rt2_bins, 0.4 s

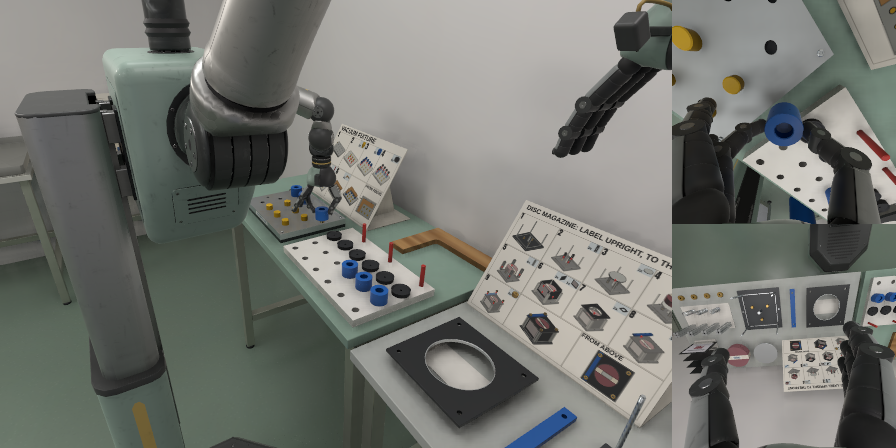R 402 -538 499, 0 0 -100, 0 100 0, 126, tips 0 -75 145, 23 74 147, 0 74 147, -23 74 147. L 496 337 74, 0 0 -100, 71 -71 0, 37, tips 0 28 145, 23 -81 144, 0 -26 146, -23 -86 142. Base. Camera -68 -729 622, 45 77 -45, 87 -50 1

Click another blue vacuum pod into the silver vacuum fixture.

0 128 128 128 128 128 128 0 128 128 128 128 128 128 128 128 128 128 128 128 150 199 129 128 128 128 210 128 128 128 128 131 130 128 128 128 128 128 128 128 128 128
